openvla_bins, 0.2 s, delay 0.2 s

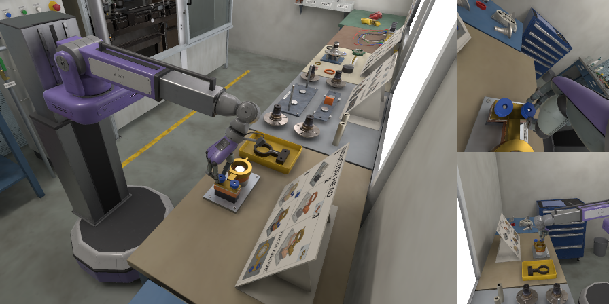R -26 80 925, -3 79 62, -82 33 -46, 19, tips 7 30 121, 25 66 123, 6 62 123, -8 29 64, -18 31 56. Camera 1594, 4 -78 -62

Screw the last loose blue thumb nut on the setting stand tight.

128 124 124 128 125 126 73 129 124 128 128 131 128 128 131 127 128 128 130 128 128 130
